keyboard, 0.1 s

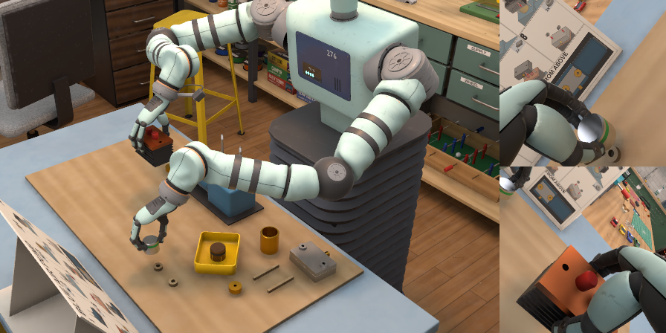R -226 802 1300, 0 100 0, -78 0 -62, 52, tips 13 6 105, 19 70 105, 4 71 105. L -204 889 1045, -1 100 0, 88 1 48, 26, tips 12 -20 104, 18 -60 105, 3 -58 105. Base. Camera 1767, 0 55 83, 100 -1 0

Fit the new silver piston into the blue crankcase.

R> x15 L> d13 r13 w15 x15 thumb 0 1 0 index 0 -1 0
